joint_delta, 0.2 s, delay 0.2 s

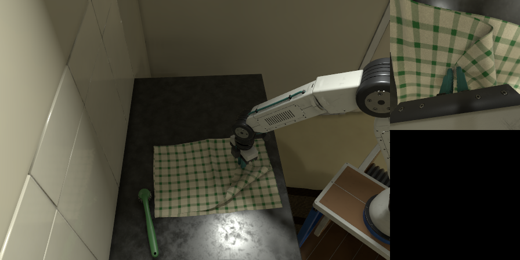R joints 71 26 111 2 44 -55, 414 -542 15, 1 3 -100, 29 96 3, 9. Camera 1033 -153 1096, -44 -46 -77, -69 72 -3

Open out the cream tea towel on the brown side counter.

R497497504500498503501
